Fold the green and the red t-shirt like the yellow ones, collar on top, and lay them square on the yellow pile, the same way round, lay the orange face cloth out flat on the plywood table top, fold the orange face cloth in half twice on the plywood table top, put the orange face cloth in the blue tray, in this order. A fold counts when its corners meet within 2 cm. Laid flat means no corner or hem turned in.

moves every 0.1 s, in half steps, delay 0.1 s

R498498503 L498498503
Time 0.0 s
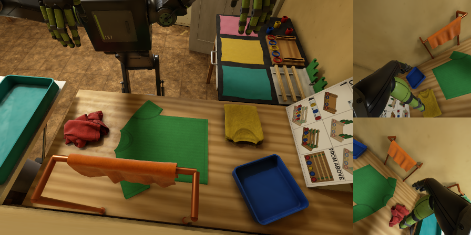C559 R432575369500600500504500400096t515488623i521606624m504606625r487607622l472604602e362559384 L540560361500600500496500600096t515512623i521394624m504394625r487393622l472396602e550555446

B499503499
B497510497
B494519494
B491529491
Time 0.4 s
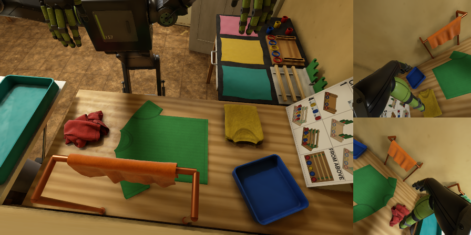C559 R434575370500600501503500400096t515488623i521606624m504606625r487607622l472604602e366559386 L542560361500600500497500600096t515512623i521394624m504394625r487393622l472396602e554555446

B489537489
B487544487
B485549486
B484553484
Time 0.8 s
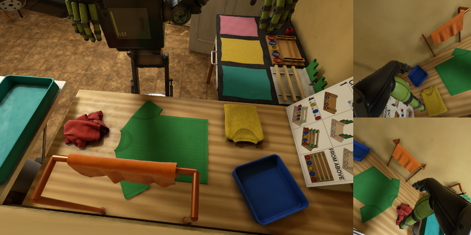C559 R450574377500600500500500400096t515488623i521606624m504606625r487607622l472604602e382559395 L558560364500600500500500600096t515512623i521394624m504394625r487393622l472396602e572555448

B484555483
B484555483
B484553484
L494496501 B485549486
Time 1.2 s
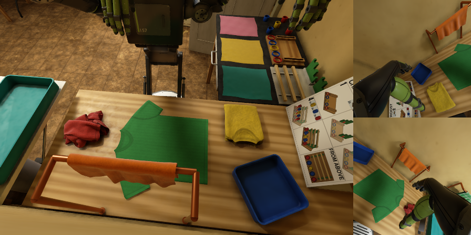C559 R470575384500600500495500400096t515488623i521606624m504606625r487607622l472604602e402559406 L577560366500600500505500600096t515512623i521394624m504394625r487393622l472396602e595555449

B487544487
B489537489
B491529491
B494521494
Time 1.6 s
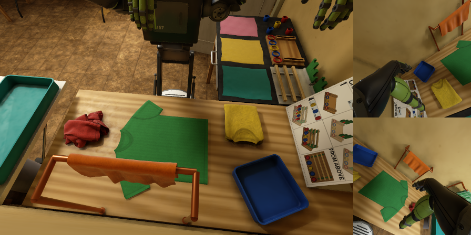C559 R484574388500600500491500400096t515488623i521606624m504606625r487607622l472604602e416559413 L590560367500600500509500600096t515512623i521394624m504394625r487393622l472396602e611555449

B497511497
hold
hold
hold
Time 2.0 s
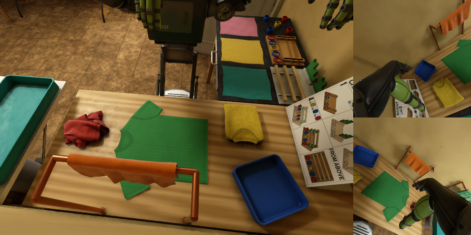C559 R486575389500600500491500400096t515488623i521606624m504606625r487607622l472604602e418559414 L591560366500600500509500600096t515512623i521394624m504394625r487393622l472396602e613555449

hold
hold
hold
hold
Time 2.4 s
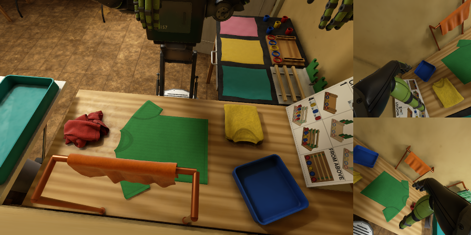C559 R487575389500600500491500400096t515488623i521606624m504606625r487607622l472604602e419559414 L592560366500600500509500600096t515512623i521394624m504394625r487393622l472396602e614555449

hold
hold
L498498503
R500498503 L507502505500496503500
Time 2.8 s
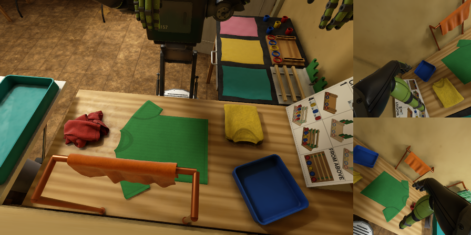C559 R486575389500600500491500400096t515488623i521606624m504606625r487607622l472604602e419559414 L592560366500600500509500600096t515512623i521394624m504394625r487393622l472396602e614555449

L517506507503492507500
L527512510503488510500
L537520514504482515500e518518516
L544530517506478519500e522524518
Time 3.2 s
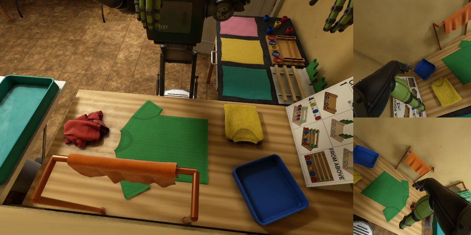C559 R486575389500600500491500400096t515488623i521606624m504606625r487607622l472604602e419559414 L598563368492600502500498600096t515512623i521394624m504394625r487393622l472396602e617558451

L550538519510474524500e525532520
L555550520512470528500e528538520
L556560518514468532500e530546519
L554572517517468534500e530554517
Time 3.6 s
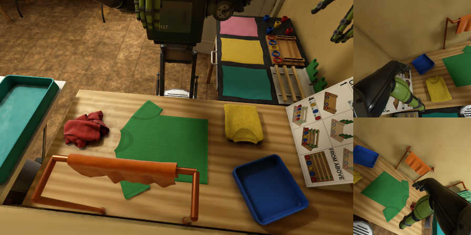C559 R486574389500600500491500400096t515488623i521606624m504606625r487607622l472604602e419559413 L609574372470595507480487597096t515512623i521394624m504394625r487393622l472396602e623567455

L547582517519466538500e530560514
L538592515523466541500e529568511
L525600510527468541500e527572504
L509608504530468541500e523576495
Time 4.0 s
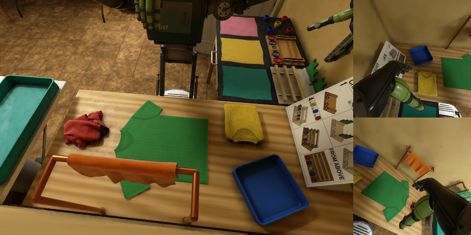C559 R486574389500600500491500400096t515488623i521606624m504606625r487607622l472604602e419559414 L617594374440579511464462585096t515512623i521394624m504394625r487393622l472396602e629582457

L492614497533472540500e518580488
L474616491536476543500e514582478
L453614486538480540500e509580467
L435616478538488532500e501584457
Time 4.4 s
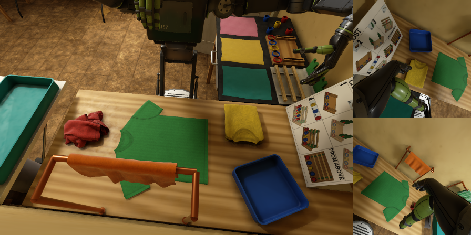C559 R486574389500600500491500400096t515488623i521606624m504606625r487607622l472604602e419559414 L611619372416553515467430564096t515512623i521394624m504394625r487393622l472396602e632599453

L422624464533498516500e491588440
L417628448515512496500e481580427
L413620433495526477500e471572417
L415604427481534464500e462564419
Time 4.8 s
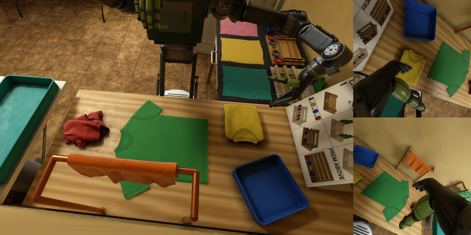C559 R486575389500600500491500400096t515488623i521606624m504606625r487607622l472604602e419559414 L594646361418550528471422556096t515512623i521394624m504394625r487393622l472396602e628617438

L413582426472538460500e455554419
L409564425467542460500e449542420
L405544427465542460500e447530423
L404524429464542462500e445520429
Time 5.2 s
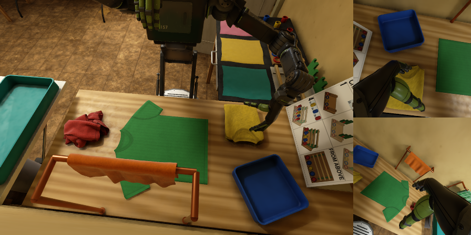C559 R486575389500600500491500400096t515488623i521606624m504606625r487607622l472604602e419559414 L575663345447577535473446580096t515512623i521394624m504394625r487393622l472396602e617627420

L404508431462540463500e443512432
L407496438463538466500
L411486446463536469500
L418478453467532471500
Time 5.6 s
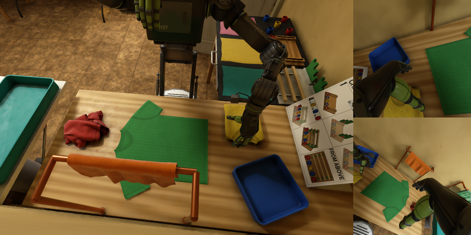C559 R486575389500600500491500400096t515488623i521606624m504606625r487607622l472604602e419559414 L555663330477595522489475596096t515512623i521394624m504394625r487393622l472396602e604629406

L425474461469528475500
L433474469474524479500
L446476479478520482500
L459478485484514488500
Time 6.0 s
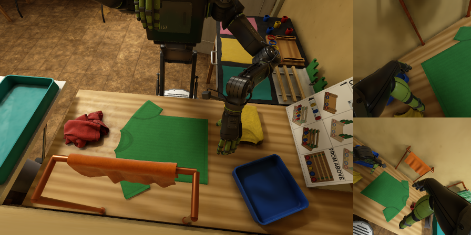C559 R486575389500600500491500400096t515488623i521606624m504606625r487607622l472604602e420559414 L541659322496600506506495600096t515512623i521394624m504394625r487393622l472396602e595628399

L473484490487508493500
L485492497493504495500
hold
hold
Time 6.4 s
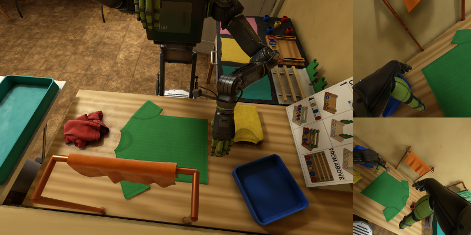C559 R486574389500600500491500400096t515488623i521606624m504606625r487607622l472604602e420559414 L538657321501600500510500600096t515512623i521394624m504394625r487393622l472396602e593627398

hold
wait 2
L498494506e503492500
hold
hold
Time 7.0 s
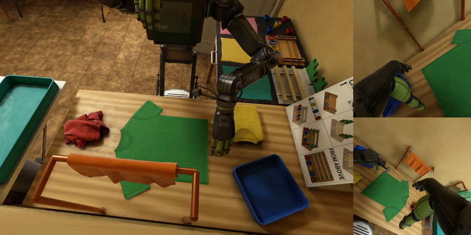C559 R486574389500600500491500400096t515488623i521606624m504606625r487607622l472604602e420559414 L538656321500600500509500600096t515512623i521394624m504394625r487393622l472396602e594626398

hold
R485510490t500503501i500499500m500499500r500498500l500499501e484504506 L498498499t500497501i500501500m500501500r500502500l500501501
R473524473t500508502i500496501m500498500r500494500l500496502e466506513 L497498498t500492502i500504501m500502500r500506500l500504502
R458536455t500505501i500494501m500495500r500495500l500497502e450506521 L493498495t500495501i500506501m500505500r500505500l500503502
